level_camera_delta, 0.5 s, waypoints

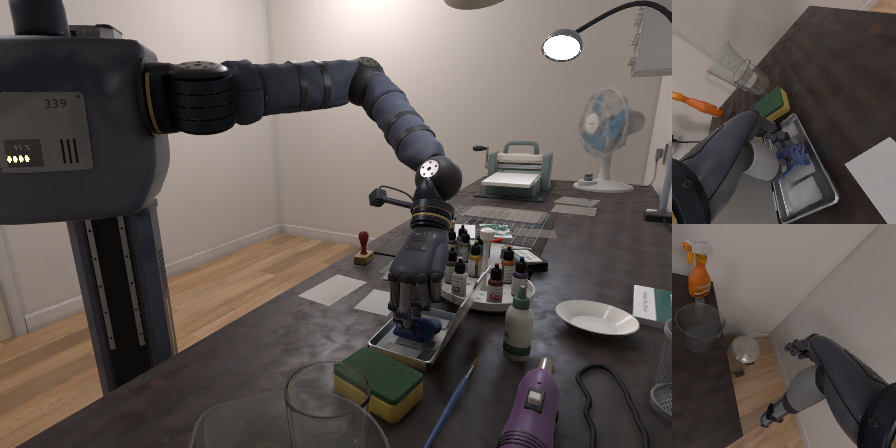R -263 9 248, 0 100 0, 21 0 -98, 96, tips 15 -12 123, 21 106 124, 4 106 125, -13 107 122, -28 104 102. L 105 301 547, 7 100 -4, 54 0 84, 9, tips 12 -35 123, 24 -58 125, 7 -61 125, -10 -43 56, -22 -42 51. Camera 336, -1 27 96, 100 3 0

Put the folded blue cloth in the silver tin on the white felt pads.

R500500500 L502503500500500500508t503504501i500496500m500498501r500503507l500503506
